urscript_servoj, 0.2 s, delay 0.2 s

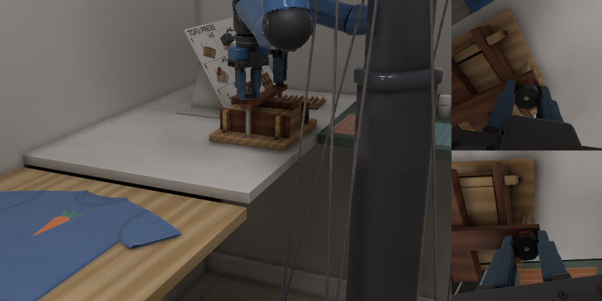R joints -38 9 94 0 -103 166, 401 38 139, 0 0 -100, 80 -60 0, 31. L joints -7 -31 130 0 -99 -165, 244 197 139, 0 0 -100, -15 99 0, 32. Torso joints 845. Base. Camera -1214 757 506, 90 -31 -32, -33 -94 -1
servoj([-0.6705, 0.1523, 1.6488, -0.0045, -1.8018, 2.8898]) # right
rq_move(172) # right
servoj([-0.1204, -0.5390, 2.2695, -0.0042, -1.7323, -2.8727]) # left
rq_move(169) # left
set_torso([0.845])
set_base([0.000, 0.000, 0.0000])

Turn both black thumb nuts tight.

servoj([-0.6699, 0.1523, 1.6481, -0.0042, -1.8010, 2.8880]) # right
rq_move(135) # right
servoj([-0.1204, -0.5415, 2.2689, -0.0038, -1.7258, -2.8723]) # left
rq_move(131) # left
set_base([0.000, 0.000, 0.0002])
